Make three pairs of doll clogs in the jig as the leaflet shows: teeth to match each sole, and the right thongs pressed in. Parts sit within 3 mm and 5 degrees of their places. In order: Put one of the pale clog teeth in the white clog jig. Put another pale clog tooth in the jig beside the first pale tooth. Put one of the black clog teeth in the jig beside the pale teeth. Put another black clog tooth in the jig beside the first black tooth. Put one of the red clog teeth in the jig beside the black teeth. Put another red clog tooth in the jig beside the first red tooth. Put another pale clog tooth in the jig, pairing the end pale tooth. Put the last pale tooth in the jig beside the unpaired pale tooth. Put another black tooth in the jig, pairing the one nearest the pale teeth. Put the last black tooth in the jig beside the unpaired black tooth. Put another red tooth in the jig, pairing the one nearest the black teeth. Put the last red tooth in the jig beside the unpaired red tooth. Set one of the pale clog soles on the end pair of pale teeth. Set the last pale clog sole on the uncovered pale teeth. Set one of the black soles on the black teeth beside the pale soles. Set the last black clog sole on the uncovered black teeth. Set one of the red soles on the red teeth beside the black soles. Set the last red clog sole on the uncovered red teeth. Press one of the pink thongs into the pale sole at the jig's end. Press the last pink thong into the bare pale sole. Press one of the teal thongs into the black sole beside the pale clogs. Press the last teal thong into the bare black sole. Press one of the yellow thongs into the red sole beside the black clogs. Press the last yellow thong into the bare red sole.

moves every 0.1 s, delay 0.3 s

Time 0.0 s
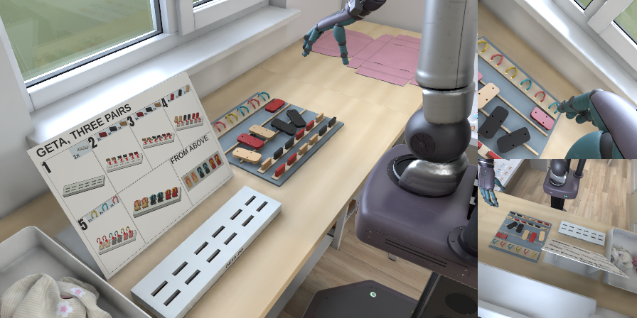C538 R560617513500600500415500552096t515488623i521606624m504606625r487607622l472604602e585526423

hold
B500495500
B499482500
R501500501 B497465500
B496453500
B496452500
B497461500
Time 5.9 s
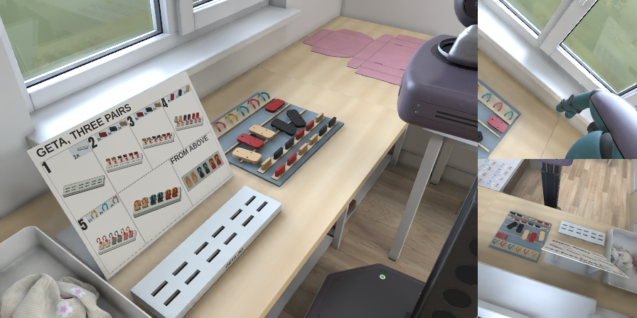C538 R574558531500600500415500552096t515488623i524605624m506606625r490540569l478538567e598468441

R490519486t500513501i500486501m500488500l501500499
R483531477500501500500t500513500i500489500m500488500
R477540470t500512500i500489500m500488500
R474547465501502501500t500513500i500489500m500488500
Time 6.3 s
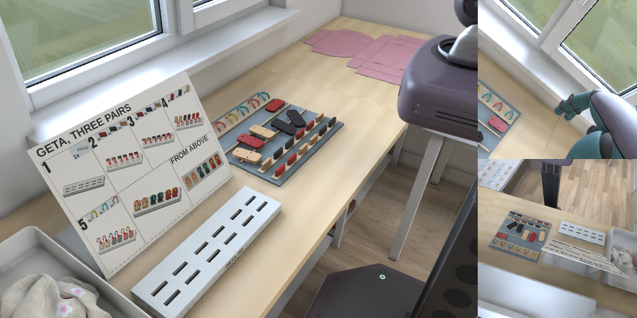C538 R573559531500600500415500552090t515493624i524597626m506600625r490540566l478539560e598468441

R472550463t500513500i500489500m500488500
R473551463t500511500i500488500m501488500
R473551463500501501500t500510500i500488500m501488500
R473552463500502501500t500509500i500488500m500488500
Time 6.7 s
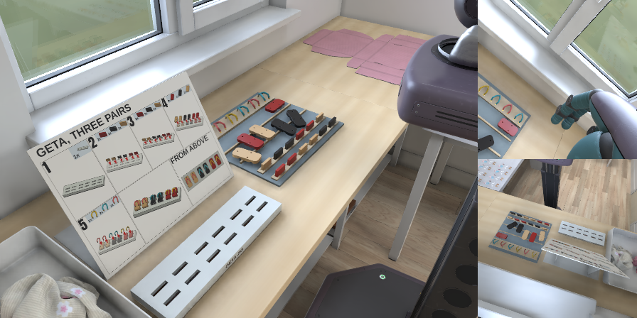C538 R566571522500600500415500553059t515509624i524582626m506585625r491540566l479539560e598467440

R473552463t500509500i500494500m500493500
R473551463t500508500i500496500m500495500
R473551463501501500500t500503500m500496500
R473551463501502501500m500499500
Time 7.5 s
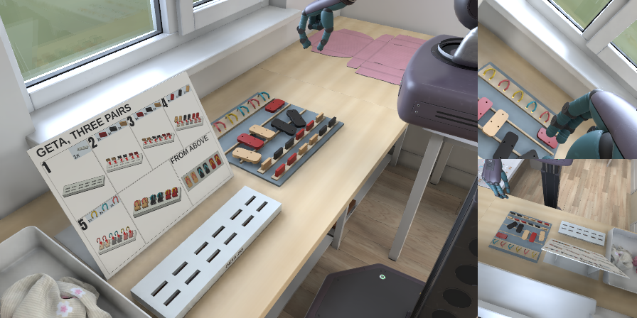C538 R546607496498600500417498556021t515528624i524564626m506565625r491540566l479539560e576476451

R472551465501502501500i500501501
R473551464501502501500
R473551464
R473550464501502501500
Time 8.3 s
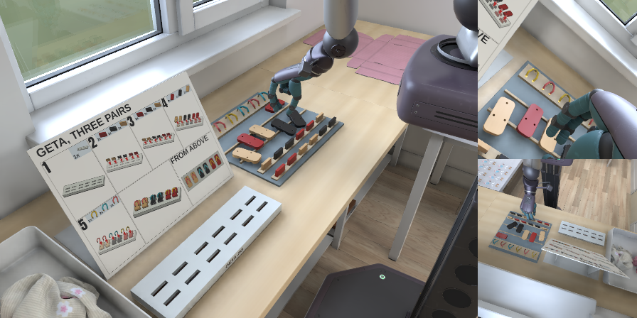C538 R527641473497600502419497559019t515530624i524564626m506564625r491540566l479539560e536508439

R491534485501502501500e484538481
R496530492e488533491
R498525496e491528496
R500517499e494518498
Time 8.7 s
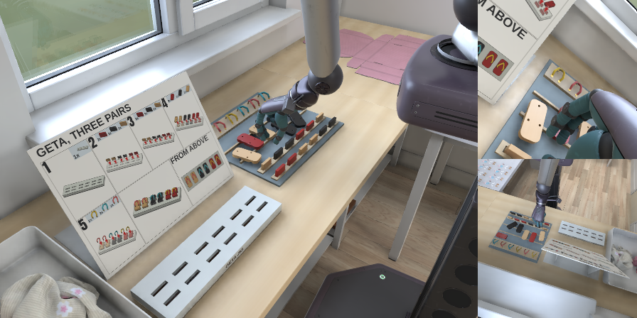C538 R520656464497600503420496559019t515530624i524564626m506564625r491540566l479539560e528523431

hold
hold
hold
hold
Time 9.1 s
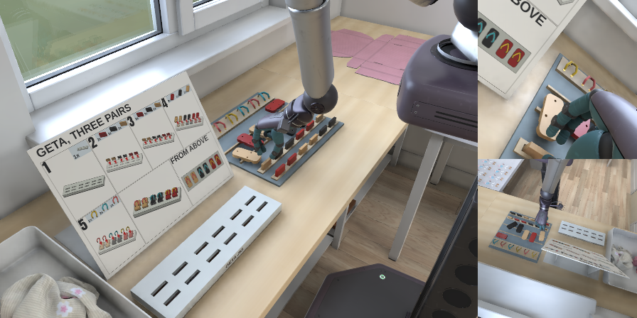C538 R519664463496600503421495561019t515530624i524564626m506564625r491540566l479539560e525530430

hold
hold
R502499500
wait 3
R501505500
R501511500
R500515500499500501500
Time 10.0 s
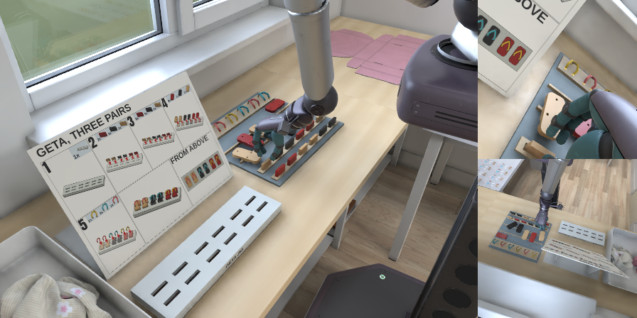C538 R519664463496600503421495561019t515530624i524564626m506564625r491540566l479539560e525530430

R500514501
R501510501
R501505501500500500500
hold
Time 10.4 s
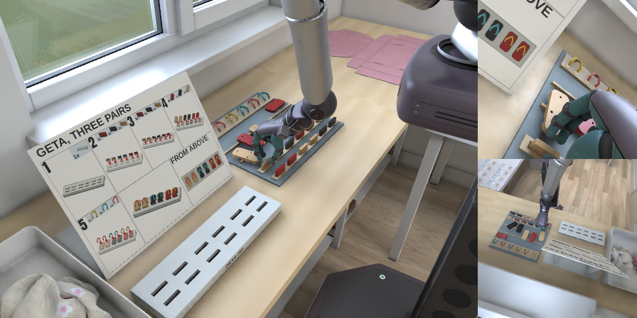C538 R519668462496600503421495561019t515530624i524564626m506564625r491540566l479539560e524535431

Rt500505500i500494500m500495500
hold
R501499500t500505500i500493500m500494500
Rt500505500i500493500m500494500
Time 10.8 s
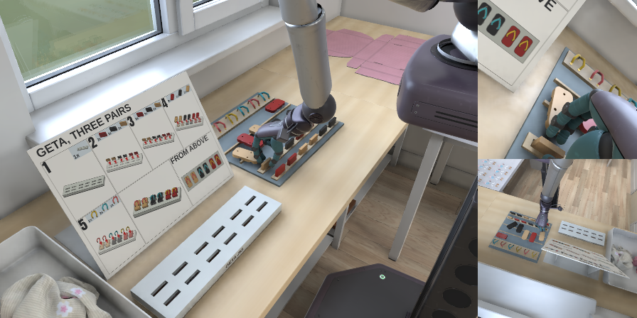C538 R519669463496600503421495561017t515531624i524563626m506563626r491540566l479539560e524536431

Rt500505500i500493500m500494500
Rt500501500i500493499m500494500
Rt500504498i499497498m500498498l500500499
Rt501510497i499496498m499498498r499500498l500500498
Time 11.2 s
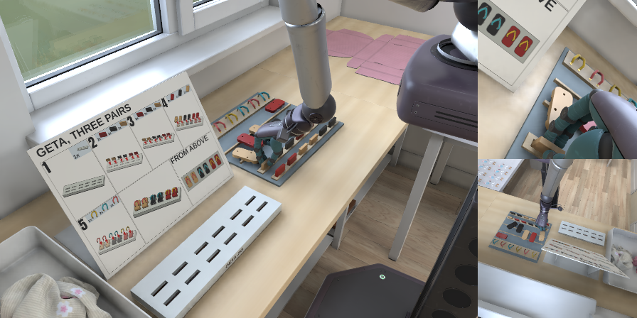C538 R519669463496600503421495561005t515535625i524556627m507556626r491540566l479539560e524536431

Rt501516494i498496497m499497497r500500497l501500497
Rt501514496
Ri498493498m500494498r500500497l501501497
Ri499492498r500500497
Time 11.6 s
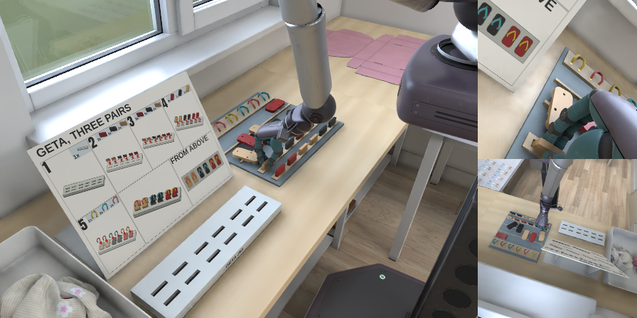C538 R519669463496600503421495561004t515536624i524555626m506556625r490540564l479539558e524536431

Rt502511496m500493497l500500498
Rr500500497l500500498
hold
Rm499495497r500501497l500501498
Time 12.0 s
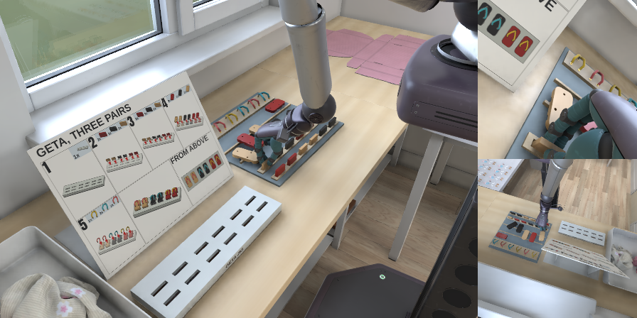C538 R519669463496600503421495561003t515537624i524555626m507555626r490540561l479540555e524536431

hold
R501493500l500501498
R501482500r499501498
R497470493500500502500
R491462482500500503500
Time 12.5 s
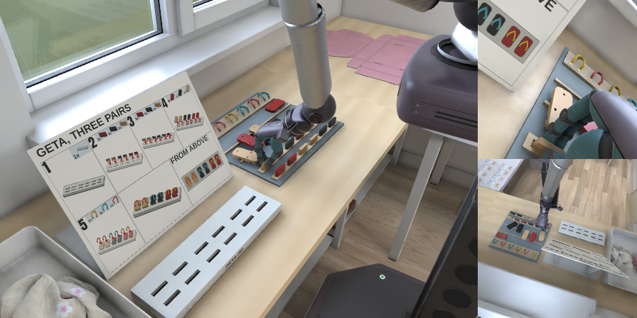C538 R519669463496600503421495561003t515536624i524554626m506555625r491541558l479540553e524536431

R483465467500500504500r500502499l500501499
R475477453500500504500
R470489444500500504500e510487445
R467496440
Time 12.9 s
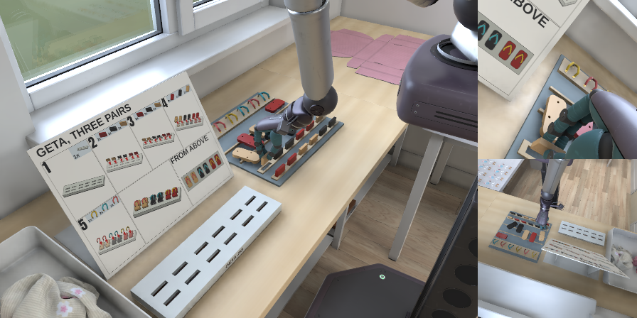C538 R518662461495600503421494561003t515536624i524554626m506555625r490542556l478541552e526528429

R467498439500500503500
R468499438500500503500
R468499438500500503500
R468499438500500503500
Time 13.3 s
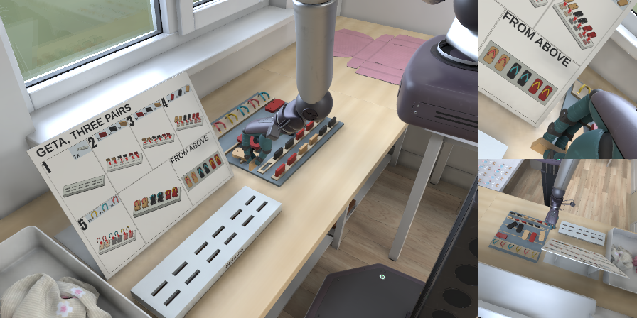C538 R507656442490599503421490561003t515536624i524554626m506555625r490543556l478542551e530521409

R467499438500501503500
R467499439500500503500
R467499439500500503500
R467499439500500503500
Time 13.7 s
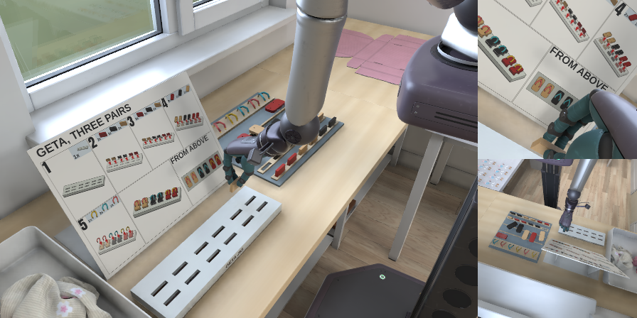C538 R496656422487599503422488561003t515536624i524554626m506555625r490543556l478542551e536522392

R467498438500500504500
R468498438
R469498439500500503500
R469499440500501503500
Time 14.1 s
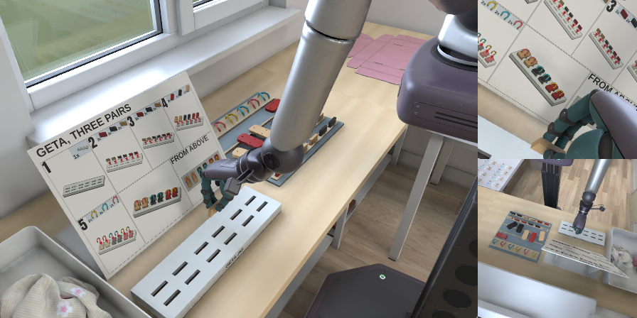C538 R486656404484599503422485561003t515536624i524554626m506555625r490543556l478542551e540524383

R470500441500501504500
R471501444
R475504452500500503500e498530491
R480508464500500503500
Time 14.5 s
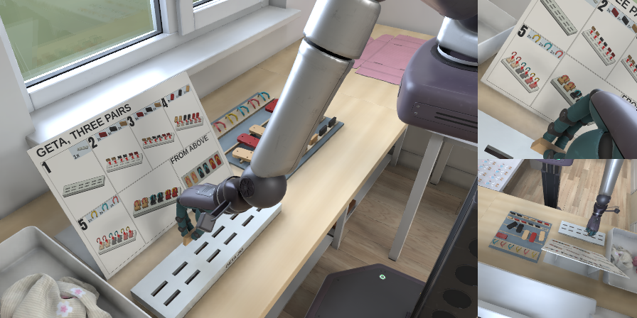C538 R475655384481598504423483561003t515536624i524554626m506555625r490543556l478542551e541529379

R487514477500500503500
R493518487
R497516494499500502500
R500510497
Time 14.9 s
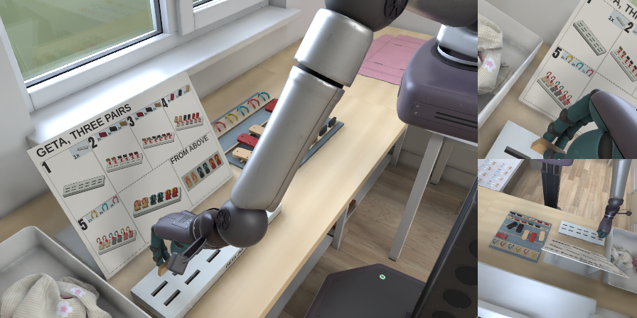C538 R465657366477597504424480562003t515536624i524554626m506555625r490543556l478542551e540540376

Ri498492497m500495498
R501500500
hold
hold
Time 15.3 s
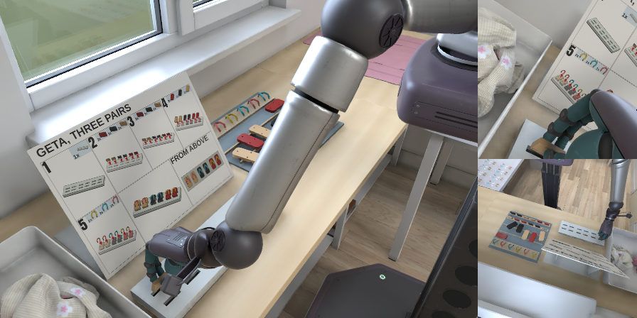C538 R464662363476597504424479562003t515536624i524554626m506555625r490543556l478542551e540545376

R500502502500501501500
R499504502500502502500
R499506502
R500505501500502502500
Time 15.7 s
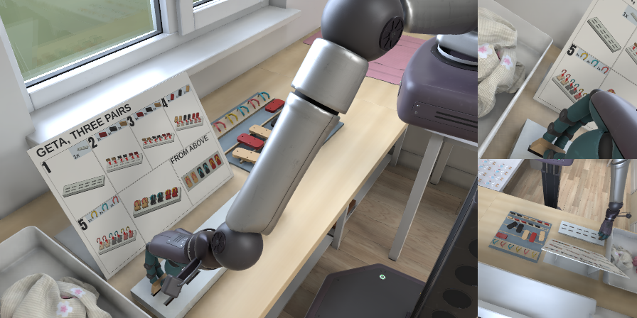C538 R464663363475597504424479562003t515536624i525554626m506555625r490543556l478542551e540546375

R502502500500501501500
R504501500
R505500500
R505500501
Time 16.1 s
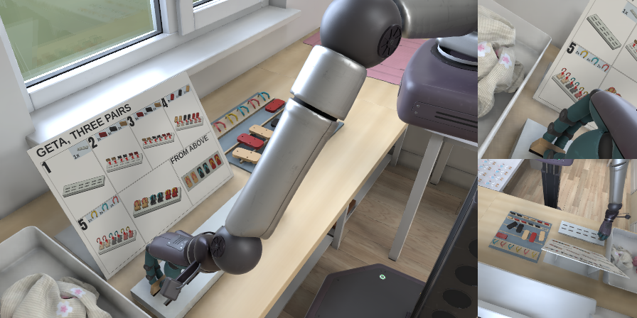C538 R463664364474596504426477563003t515536624i525554626m506555625r490543556l478542551e540548375

R504500502499500497500
R502500503497500494500
R499501503497500491500t503513496i497492497
R497501503497500490500
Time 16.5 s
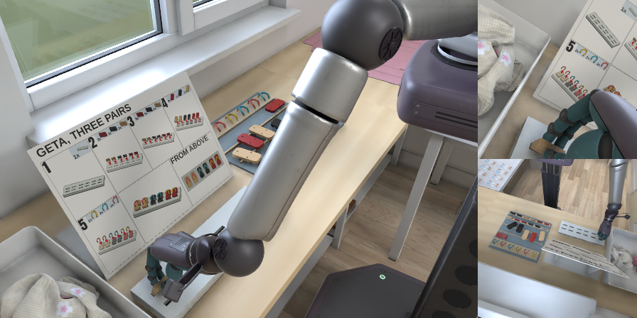C538 R464665364474596504426477564003t515536624i525554626m506555625r490543556l478542551e540548375

R495502501499500489500
R495503500500500489500
R496503499502500490500
R497502499502500492500
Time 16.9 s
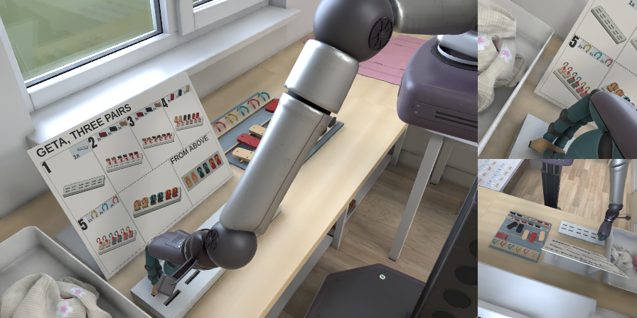C538 R463665364483598501425486564003t516536624i524554626m507555625r490543556l478542551e536547380

hold
hold
hold
hold
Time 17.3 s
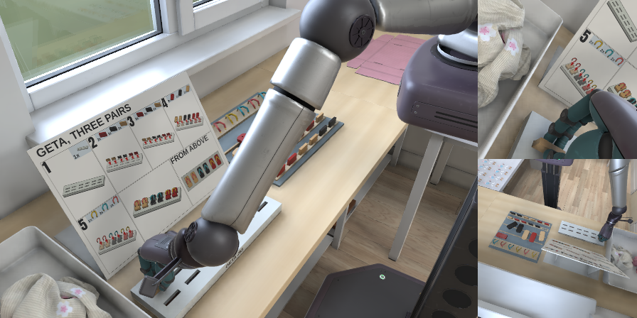C538 R462667364493600503423493564003t515536624i523554626m506555625r490543556l478542551e534550384

Rt501509498i499494498m500496499
Rt500503499i500498499m500499499
R501498500t500499500i500501500m500501500
R501496500t500497500i500503500m500503500
R502487502t500495500i500505500m500505500
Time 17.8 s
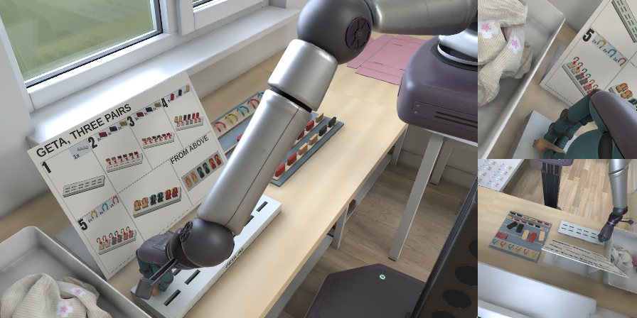C538 R462667364495600503423494564004t515536624i523554626m507555625r490543556l478542551e534551384

R505476505t500499500i500504500m500502500r500499502l500499501
R514469518t500496500i500508500m500506500e503459503
R525469532500499500500t500498500i500506500r500498506l501498505
R535478546r500499504l501499503
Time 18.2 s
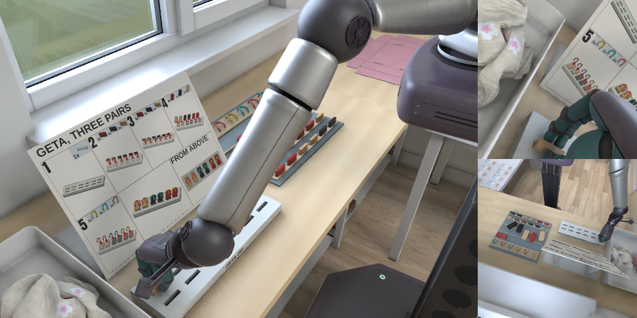C538 R462666364495600503423494564009t515533625i524557626m507558626r490543556l478542551e534550384

R540488553i500501500r500497505l501499506
R542496557r500498504l500499504e508468503
R543499558l500499504e509474500
R543499558500500499500r500500502l500500502e510478497
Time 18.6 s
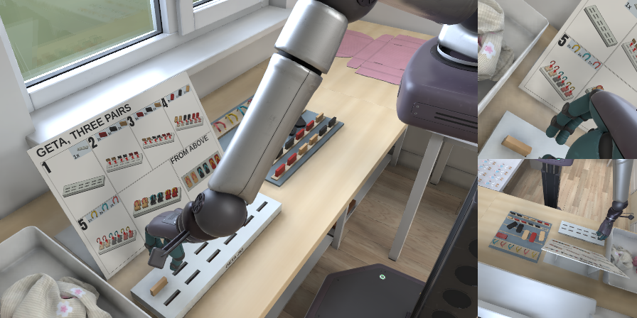C538 R468657372494600503423493563019t515530625i524564626m507564626r490541560l479540555e535534386

R544500558e508483498
R544500559r500501501
R544500559r500501501
R544500560501499499500
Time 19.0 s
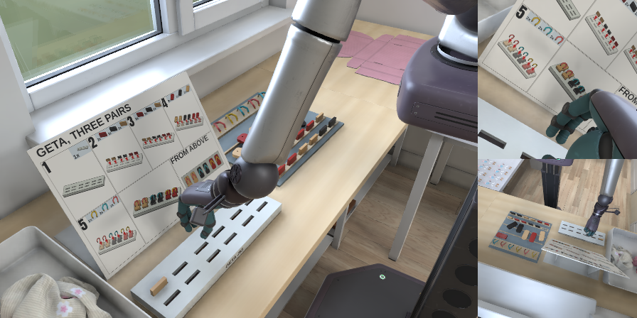C538 R483656393494600503422494563019t515530625i524564626m507564626r490539565l478539559e539523386

R543499559
R544499559
R544500558
R544500558
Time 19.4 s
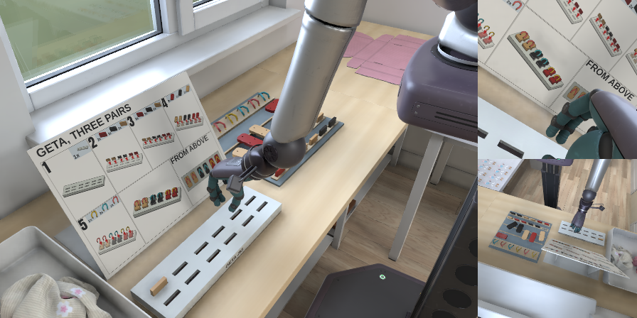C538 R497656412495600504422494562019t515530625i524564626m507564626r490540566l478539559e538520391

R544500557
R544499557
R544499556499499500500
R544499557
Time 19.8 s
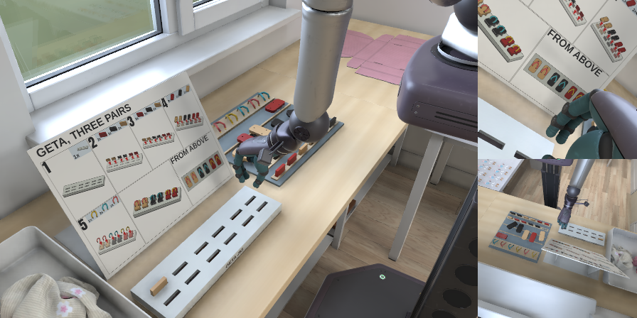C538 R511656432495600504422494562019t515530625i524564626m507564626r490540566l478539559e532520405

R543499557
R544499558
R544500558
R543501556e499519556
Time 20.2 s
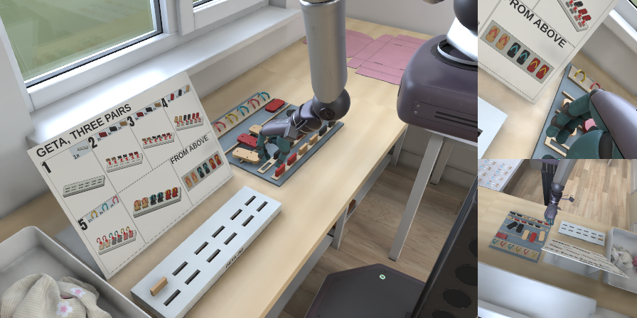C538 R523656448496600504421494561019t515530625i524564626m507564626r490540566l478539559e528522419

R541503552500499500500
R533509542
R525515532
R515521519
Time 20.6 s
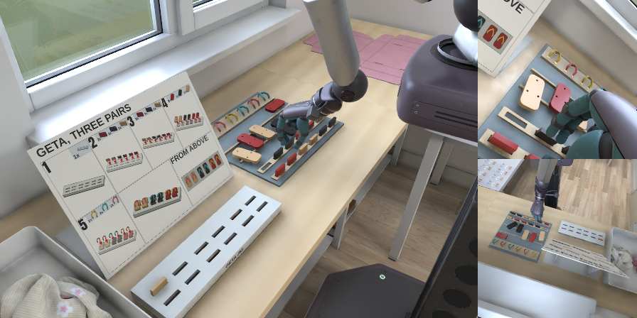C538 R536656467495600503421494561019t515530625i524564626m507564626r490540566l478539559e527528438

R509523510
R504517504
hold
R501503501
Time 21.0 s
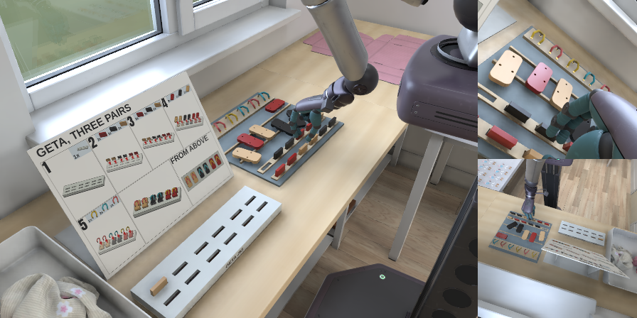C538 R546661479496600503420495560019t515530625i524564626m507564626r490540566l478539559e527538452

hold
hold
hold
R501505500500500499500
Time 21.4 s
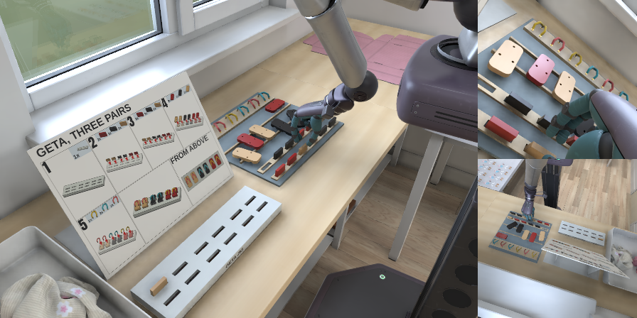C538 R546665480496600503421495561019t515530625i524564626m507564626r490540566l478539559e527541453

R501511499
R501515499
R501514499
R501509500
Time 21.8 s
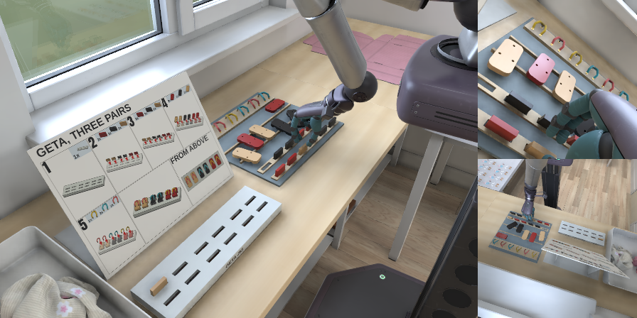C538 R546665480496600503421495561019t515530625i524564626m507564626r490540566l478539559e527542453

hold
hold
Rt500506500i500493500m500494500
hold
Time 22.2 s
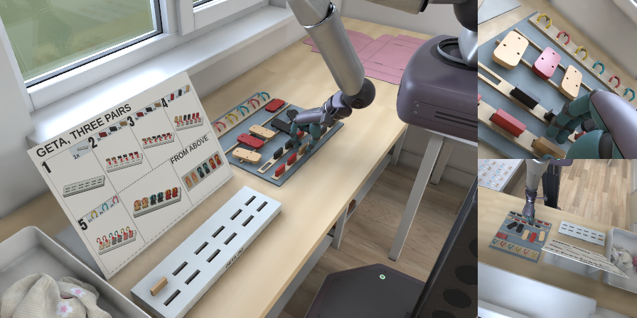C538 R546670480497600503421495560019t515530625i524564626m507564626r490540566l478539559e526546453

Rt500506500i500493500m500494500
Rt500505500i500493500m500494500
Rt500505500i500493500m500494500
Rt500501499i500496499m500494499
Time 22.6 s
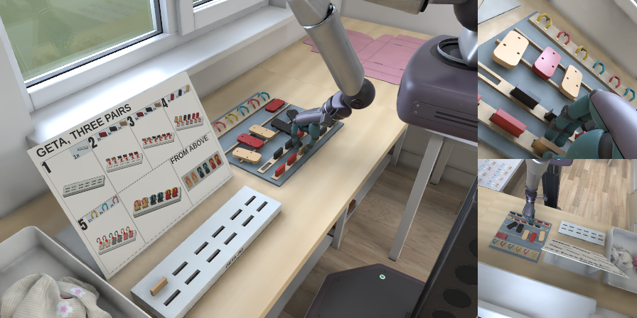C538 R546670480497600503421495561009t515534625i524558626m507559626r490540566l478539559e526546454

Rt500506498i499496498m499498498
Rt501511496i498495497m499497497r500500498l500500498
Rt502517495i499496498m499497498r500500497l501500497
Ri499497498
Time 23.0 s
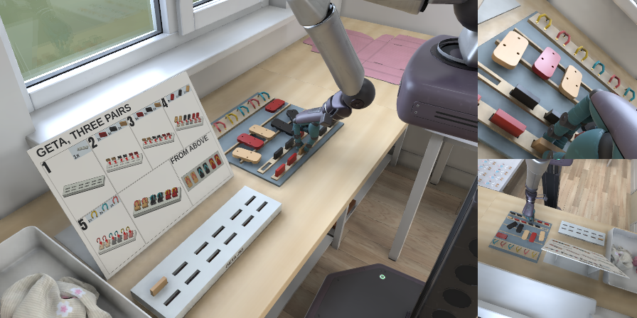C538 R546670480496600503421495561005t515534625i524553627m507554626r490540566l478539559e526546454

Rt502515495i499496498r500500497l501501498
Rt502514495i499496497r500500497l501500498
hold
Rr500500497l500500498
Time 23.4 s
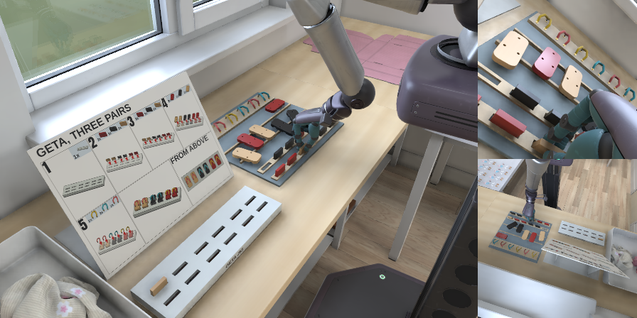C538 R546670480496600503421495561003t515535625i523553626m506555625r490540563l479540556e526546454

hold
R500493500t501512496i498492497m500495497r500501497l500500498
R500482500
R495469493500500502500l500501498e501469489
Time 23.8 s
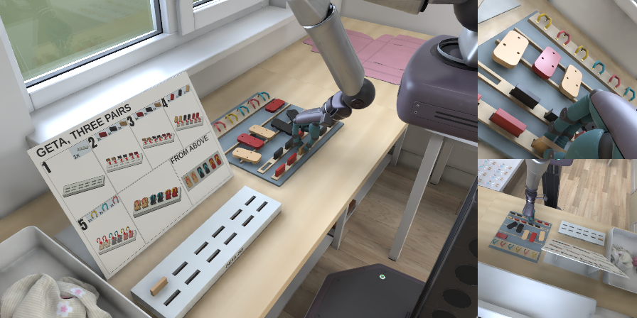C538 R546670480497600503421495561003t515537624i524555626m506556626r491540559l479540554e526546454

R488460482500500503500e501458478
R478464467499500504500r499501499e500458466
R469476455499500504500
R463489447r499501499l500501499
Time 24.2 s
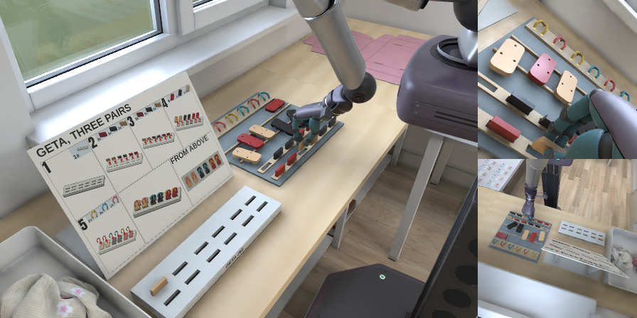C538 R545664479496600503421495561003t515537624i524555626m507556625r491541557l479540552e527541453

R460496443500500503500
R459498441
R459498440500500503500r500501499
R460498440
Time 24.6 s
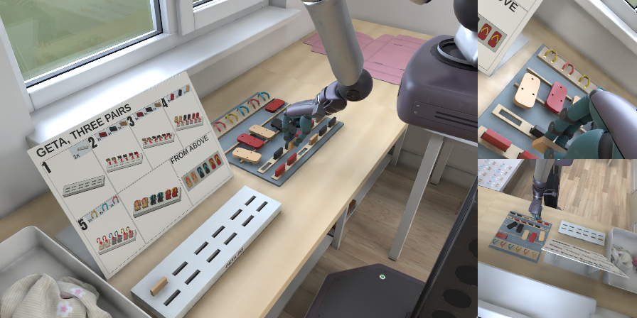C538 R533656462492600503421492561003t515537624i524555626m507556625r490542556l478542551e526528436

R459499441499499503500e508488449
R459499441499499503500e510490450
R459499441e512493452
R460499441500500503500e512495456
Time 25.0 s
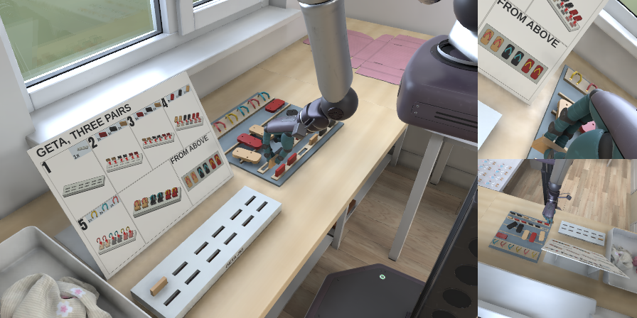C538 R519656443489599503421490561003t515537624i524555626m507556625r490542556l478542551e528523419

R460499441500500503500
R459499441500500503500
R459499441500500503500
R459499441
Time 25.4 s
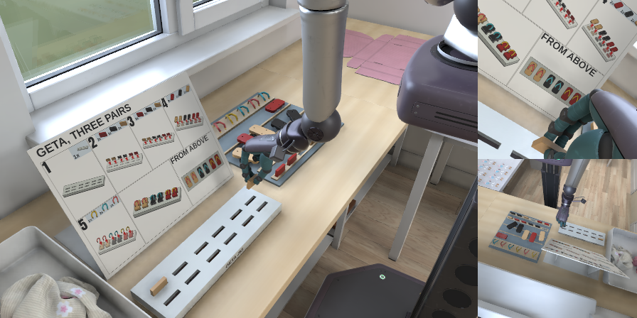C538 R505656423486599502421487560003t515537624i524555626m507556625r490543556l478542551e532521404

R460499441499500503500
R460499441
R460500442499500503500
R461501444500500503500
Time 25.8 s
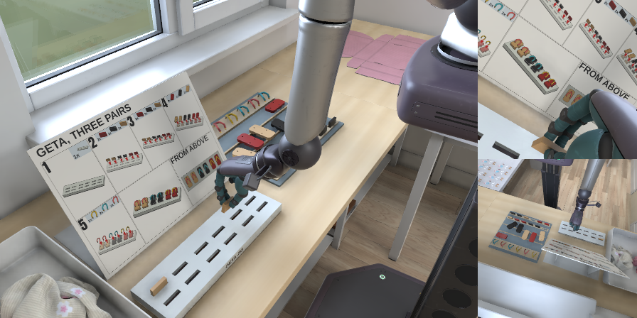C538 R491656404483599502422485560003t515537624i524555626m507556625r490543556l478542551e535522393

R463502447500500503500
R469505455500499503500
R478510466
R486515479499500503500
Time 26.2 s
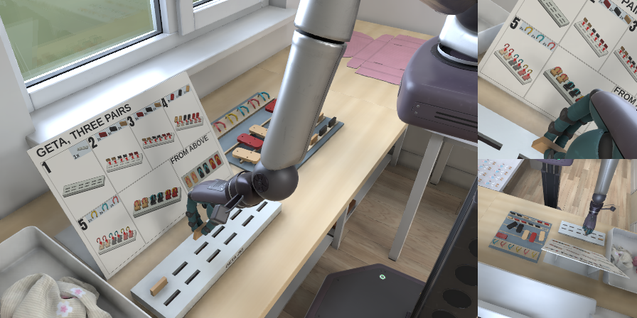C538 R480656387481598502422483561003t515537624i524555626m507556625r490543556l478542551e536526389

R493519488
R497517494
R499511498
R500504499
